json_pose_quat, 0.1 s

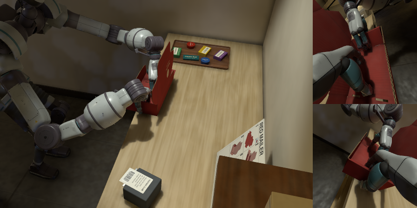R 755 -103 826, 1 4 -100, 10 99 4, 35, tips 22 32 153, 30 87 155, 6 89 154. L 775 59 822, 2 -1 -100, -35 94 -2, 100, tips 21 2 153, 30 -118 155, 6 -118 155. Base. Camera 1090 -1298 1979, -16 72 -67, 97 23 2
{"right": {"position": [0.755, -0.103, 0.826], "rotation": [0.004, 0.051, 0.999, 0.019], "gripper": 0.035, "thumb": [0.022, 0.032, 0.153], "index": [0.030, 0.087, 0.155], "middle": [0.006, 0.089, 0.154]}, "left": {"position": [0.775, 0.059, 0.822], "rotation": [0.009, -0.179, 0.984, -0.007], "gripper": 0.100, "thumb": [0.021, 0.002, 0.153], "index": [0.030, -0.118, 0.155], "middle": [0.006, -0.118, 0.155]}, "base": [0.000, 0.000, 0.000]}

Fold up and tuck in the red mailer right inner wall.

{"right": {"position": [0.757, -0.104, 0.824], "rotation": [0.002, 0.051, 0.998, 0.022], "gripper": 0.026, "thumb": [0.022, 0.038, 0.152], "index": [0.030, 0.081, 0.154], "middle": [0.006, 0.085, 0.153]}, "left": {"position": [0.774, 0.059, 0.803], "rotation": [0.001, -0.179, 0.984, -0.001], "gripper": 0.101, "thumb": [0.024, 0.001, 0.154], "middle": [0.006, -0.122, 0.156]}}
